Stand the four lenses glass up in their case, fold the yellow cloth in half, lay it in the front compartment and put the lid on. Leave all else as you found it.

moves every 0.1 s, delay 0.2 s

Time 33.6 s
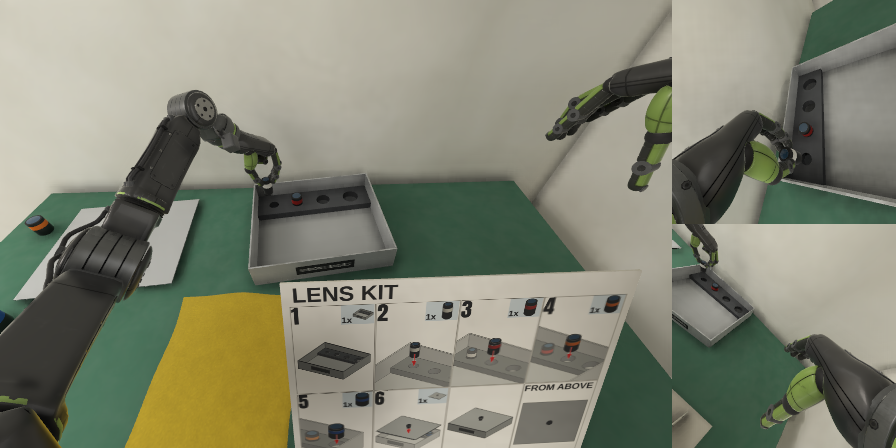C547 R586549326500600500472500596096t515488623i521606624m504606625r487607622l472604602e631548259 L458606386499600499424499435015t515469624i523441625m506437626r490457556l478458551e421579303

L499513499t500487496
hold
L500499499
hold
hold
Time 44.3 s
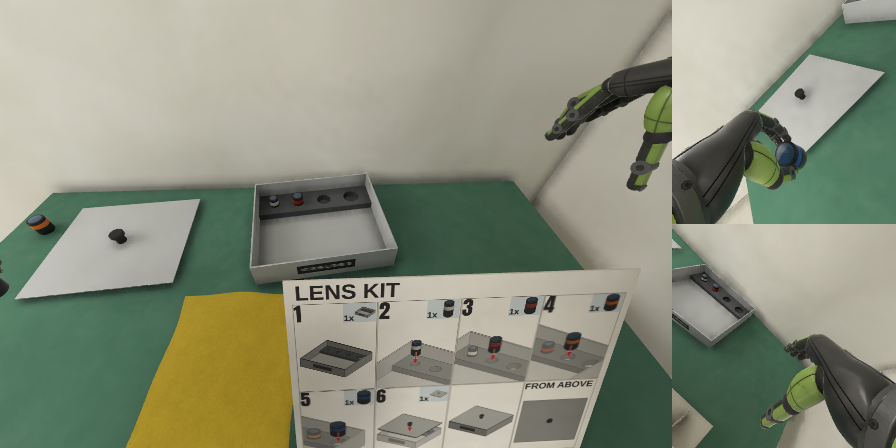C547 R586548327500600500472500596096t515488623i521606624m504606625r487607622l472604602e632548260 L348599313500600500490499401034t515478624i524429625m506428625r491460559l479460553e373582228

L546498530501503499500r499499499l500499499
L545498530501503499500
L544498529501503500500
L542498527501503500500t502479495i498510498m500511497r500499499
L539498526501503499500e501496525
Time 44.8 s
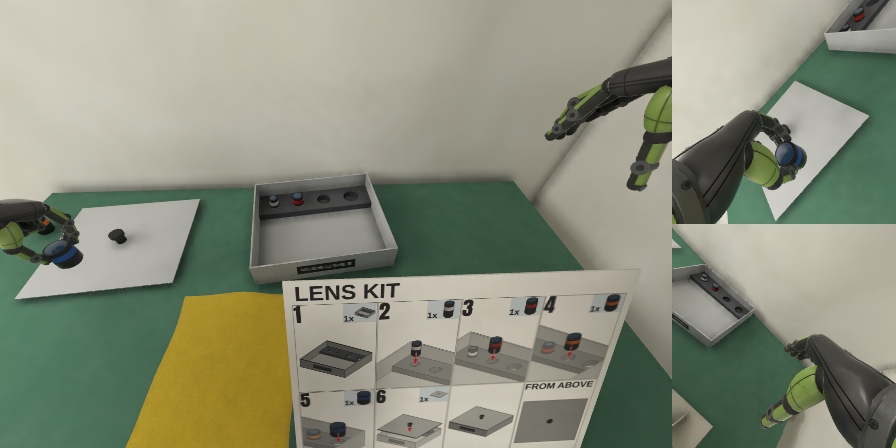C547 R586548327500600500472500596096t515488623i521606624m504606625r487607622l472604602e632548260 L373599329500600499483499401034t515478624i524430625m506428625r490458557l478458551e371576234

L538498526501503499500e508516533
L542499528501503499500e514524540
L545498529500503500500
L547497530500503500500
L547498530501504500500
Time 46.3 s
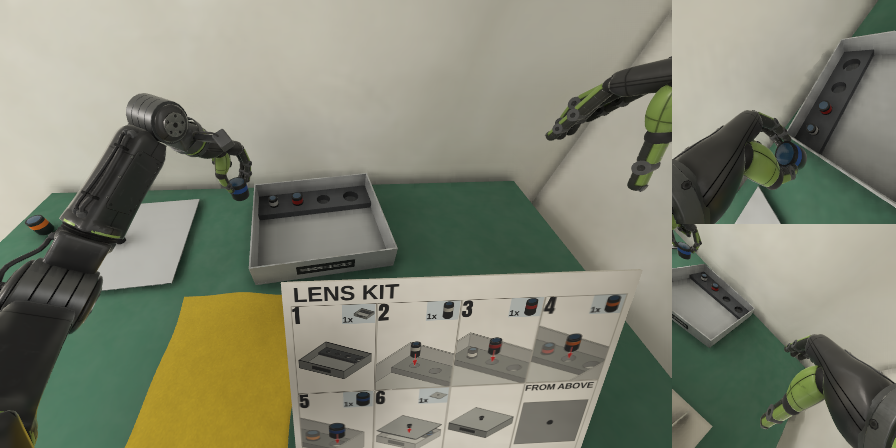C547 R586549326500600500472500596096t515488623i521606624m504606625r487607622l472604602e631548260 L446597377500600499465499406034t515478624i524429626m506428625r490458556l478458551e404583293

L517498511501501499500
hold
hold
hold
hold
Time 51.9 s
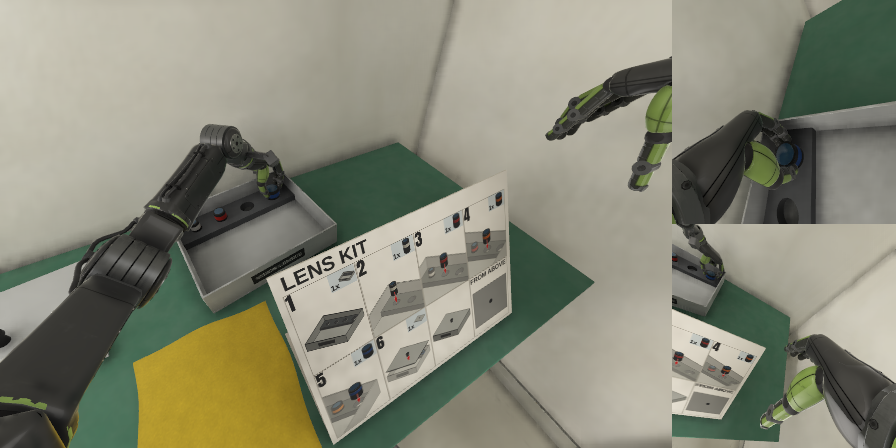C547 R586549326500600500472499596096t515488623i521606624m504606625r487607622l472604602e631548260 L456619397500600500462500407034t515478624i524430625m506428625r490458556l478458551e425583303

L499499499500500500500
hold
hold
hold
hold
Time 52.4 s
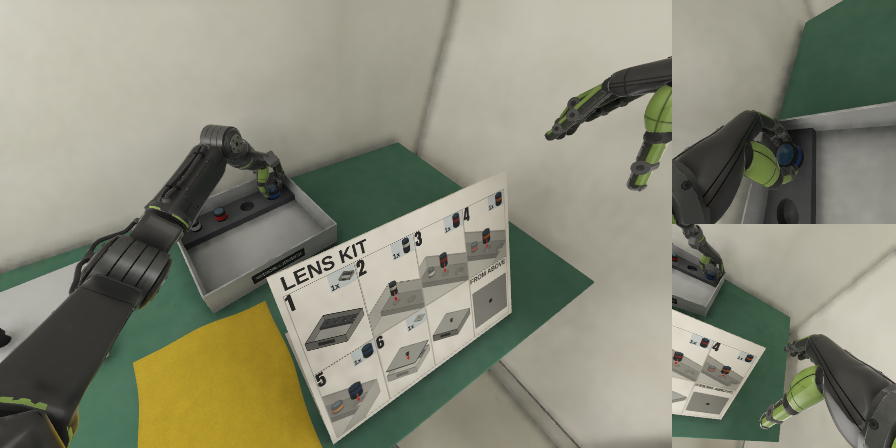C547 R586549327500600500472500596096t515488623i521606624m504606625r487607622l472604602e631548260 L457619397500600500462500407034t515478624i524430625m506429625r490458556l478458551e425583303

hold
Lt501486497i500506499m500507498
L499499498t500497500i500501500m500502500
L499497498t500502500i500498500m500499500
L499494499t500504500i499496500m500497500
L499482499t500506500i499492500m500494500r500500501l500500501
L498468498500499500500t500506500i500492500m500492500r500500503
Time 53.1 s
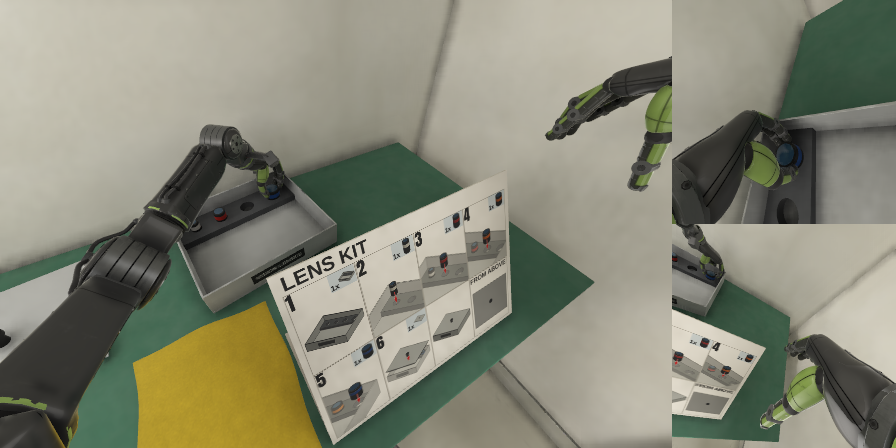C547 R586549326500600500472500596096t515488623i521606624m504606625r487607622l472604602e631548259 L456619396500600500462500407038t515480625i524429626m506427625r490458556l478458551e425583303

L489461492500497500500t500504500i500495500m500496500r500501503l501502505
L478463484500494500500r500502507l500501503
L465477476500491500500l501503504
L457493470499488500500r500500504l501502503
L454500468499487500500r500500502
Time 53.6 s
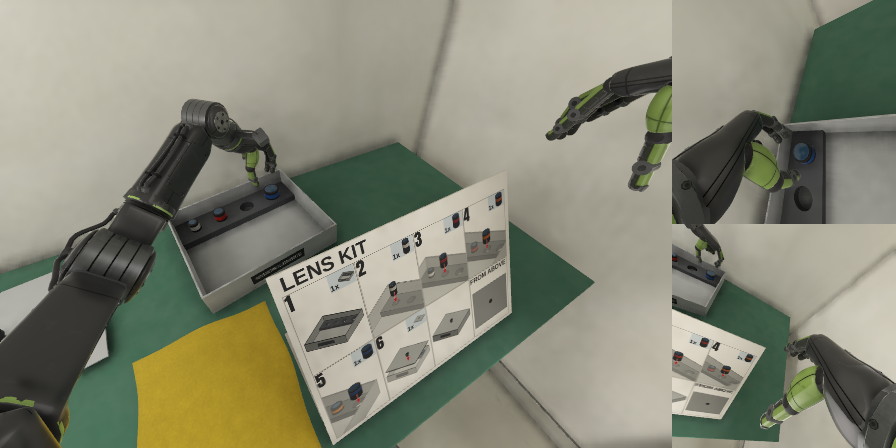C547 R586549326500600500472500596096t515488623i521606624m504606625r487607622l472604602e631548259 L450602392500600501469501405051t515486624i524421626m506421625r490459562l478460555e415580300

L454500468500487500500t500499500r500500502l500500502
L454501467499487500500
L455501467499487500500
L455501468499487500500l500499501
L454501468499487500500
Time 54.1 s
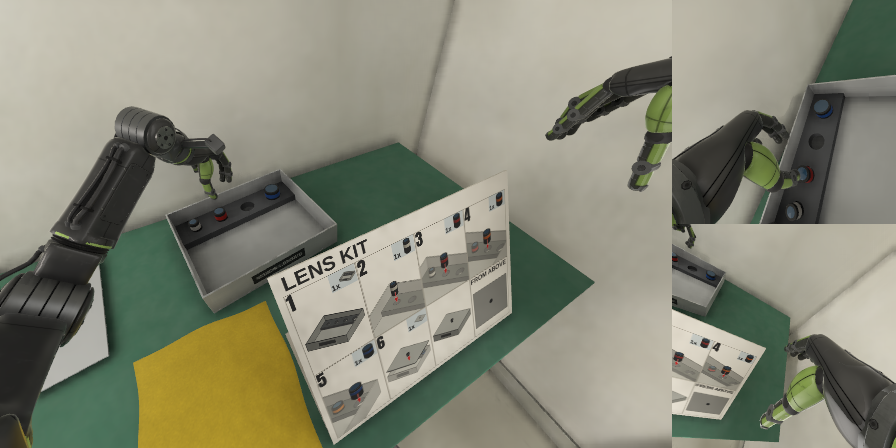C547 R586549326500600500472500596096t515488623i521606624m504606625r487607622l472604602e632548259 L426602375500600500493500400050t515486624i523421626m506421625r490460566l479462559e396586285

L454500468500487500500e471496465
L455500468500487500500
L455500468499487500500
L455500467499487500500
L455500468500487500500
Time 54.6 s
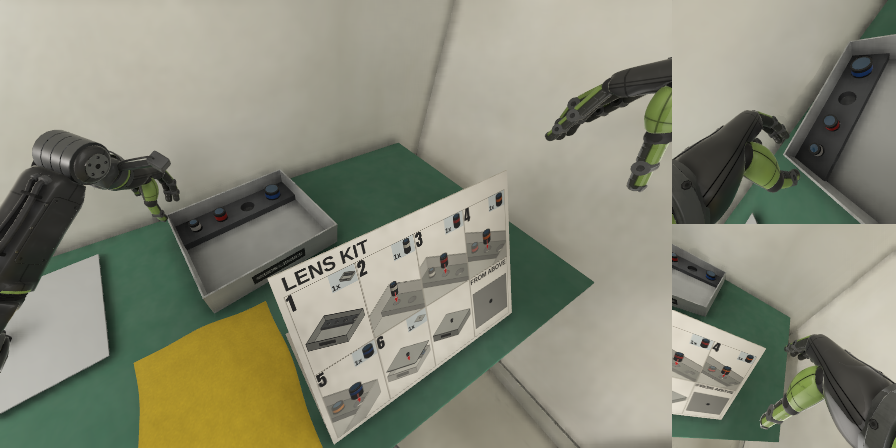C547 R586549327500600500472500596096t515488623i521606624m504606625r487607622l472604602e632548260 L401603358500600500518500402050t515486624i523421626m506421625r490460566l479461559e381585265

L455500468500487500500
L455500468500487500500
L455500468500487500500
L458499469499487500500e488476465
L460499471499488500500e495492472
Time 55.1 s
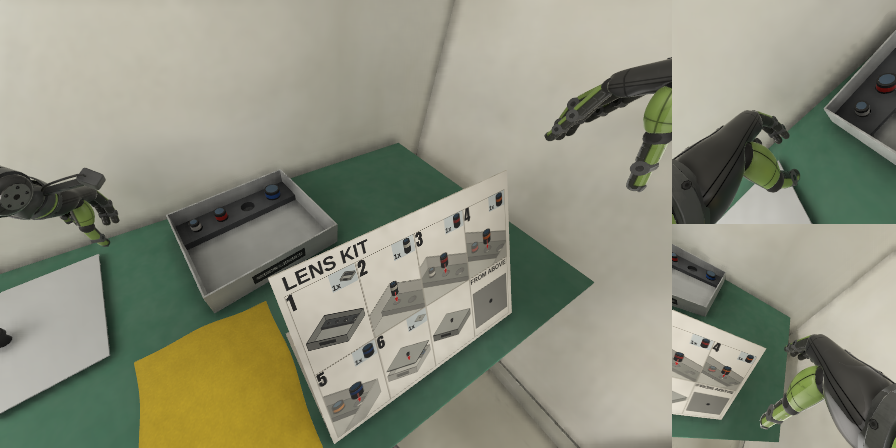C547 R586549327500600500472500596096t515488623i521606624m504606625r487607622l472604602e632548260 L376604341500600501542500409050t515486624i523421626m506421625r490460566l479461559e371574243

L459500471500488500500e501509477
L456501469500487500500
L455500467499487501500
L455501467499487501500
L456501468499487500500
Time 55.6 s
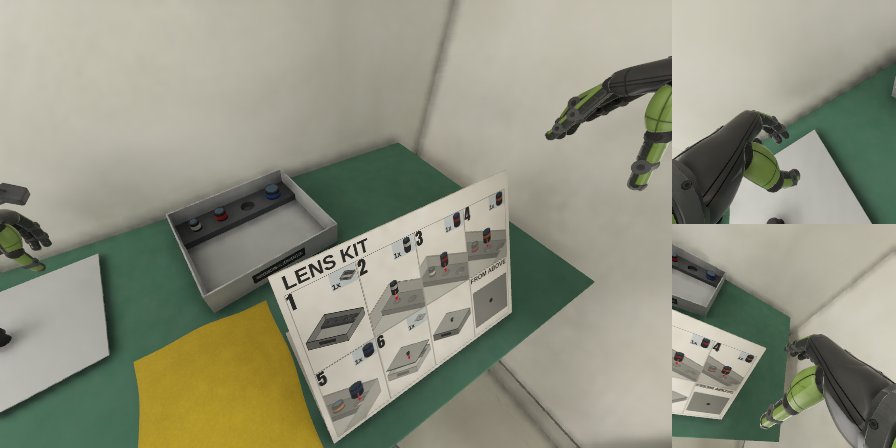C547 R586548327500600500472500596096t515488623i521606624m504606625r487607622l472604602e632548260 L352604324501600501562500422050t515486624i523421626m506421625r490460566l479461559e371578230

L456501468499487500500
L455501468499487501500
L455501468499487501500
L456501468499487500500e500498495
L456501468499486500500e499495496
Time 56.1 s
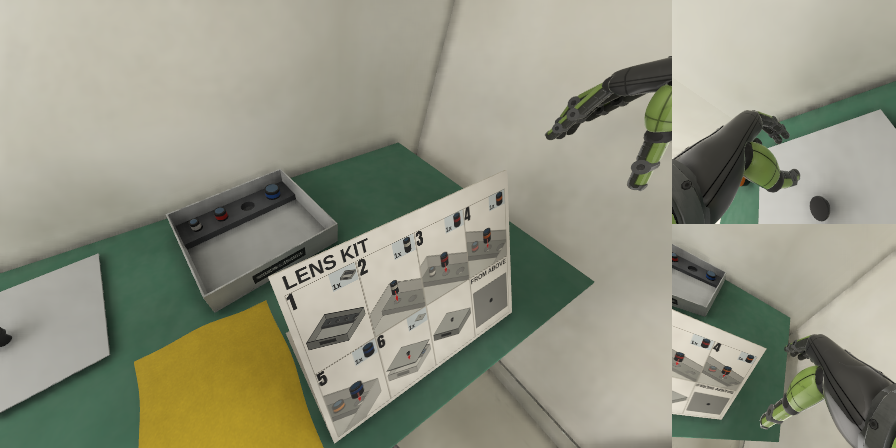C547 R586548327500600500472499596096t515488623i521606624m504606625r487607622l472604602e632548260 L327604307501600500579500439050t515486624i523421626m506421625r490460566l479461559e374583226

L456500469500486501500e498494499
L456500469500487501500
L458500470499488501500
L460500471499488501500
L466499476500489501500
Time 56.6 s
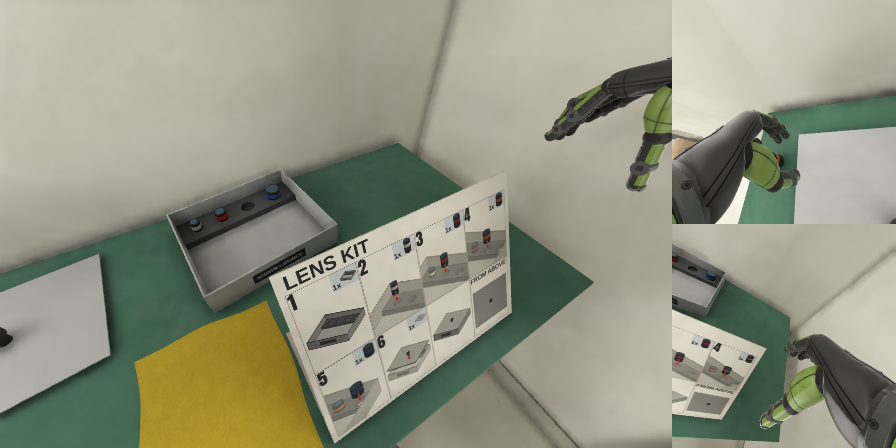C547 R586549327500600501472499596096t515488623i521606624m504606625r487607622l472604602e632548260 L305606291501600500591499459050t515486624i523421626m506421625r490460566l479461559e373581225

L474499482500492501500
L485499489500496501500
hold
hold
hold
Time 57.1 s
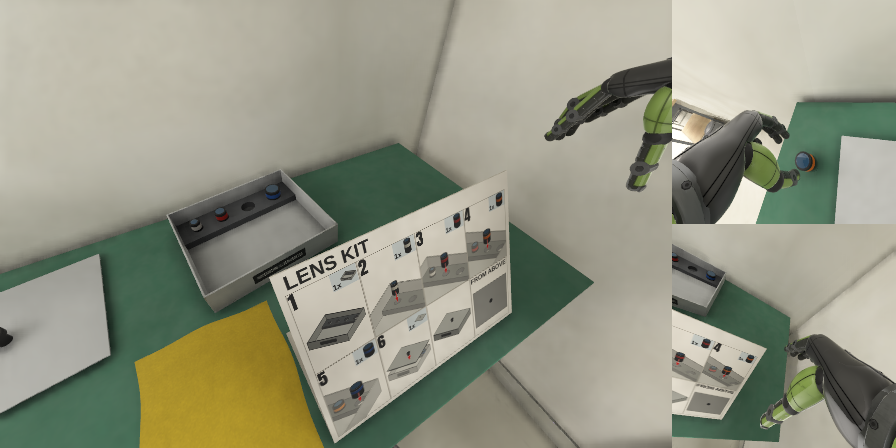C547 R586549327500600500472500596096t515488623i521606624m504606625r487607622l472604602e632548260 L289606279501600500597499475050t515486624i523421626m506421625r490460566l479461559e371575228

hold
hold
hold
L502499501
hold
L502498501
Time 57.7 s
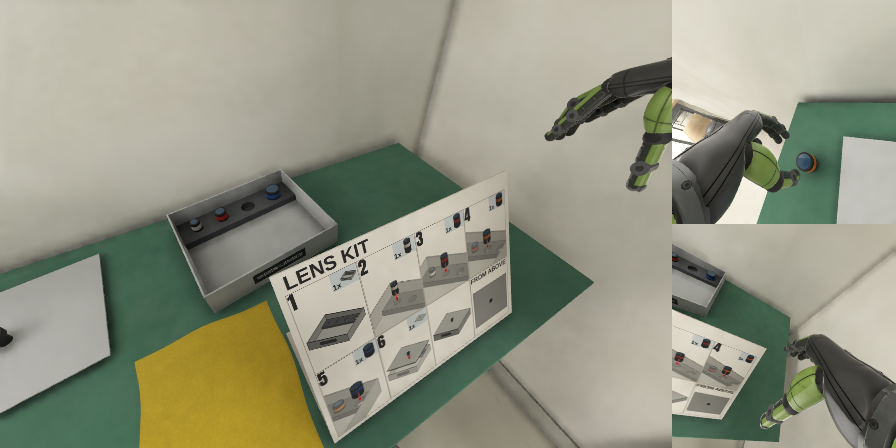C547 R586549327500600501472500596096t515488623i521606624m504606625r487607622l472604602e632548260 L289606280500600500597500475050t515486624i523421626m506421625r490460566l479461559e371576228

L501498501
hold
L501502500t500504500i500496500m500496500
L503512499500499500500
L505521499
